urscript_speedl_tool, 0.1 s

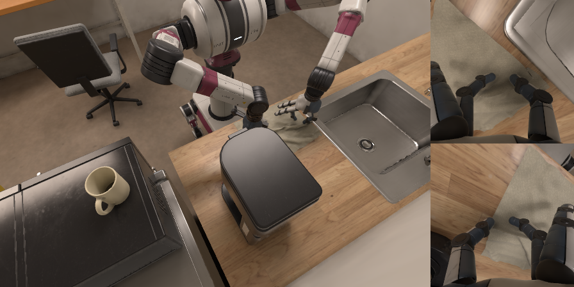R 110 785 493, 1 100 2, 49 -2 87, 25, tips 0 -23 146, 23 97 134, 0 20 146, -23 99 133. L 333 786 579, -2 100 1, 90 2 -43, 24, tips 0 22 146, 23 -103 129, 0 -20 147, -23 -102 129. Camera 1723, -4 86 51, 100 5 0

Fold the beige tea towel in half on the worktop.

speedl(in_tool([0.011, 0.040, -0.190, -0.01, -0.08, 0.39]), a=5) # right
rq_move(172) # right
set_thumb([0.000, 0.041, -0.006]) # right
set_index([0.000, 0.000, 0.000]) # right
set_middle([0.000, 0.000, 0.000]) # right
set_ring([0.000, 0.000, 0.000]) # right
speedl(in_tool([-0.041, 0.035, -0.194, 0.01, 0.02, -0.40]), a=5) # left
rq_move(169) # left
set_thumb([0.000, -0.042, 0.000]) # left
set_index([0.000, 0.000, 0.000]) # left
set_middle([0.000, 0.015, 0.010]) # left
set_ring([0.000, 0.000, 0.000]) # left
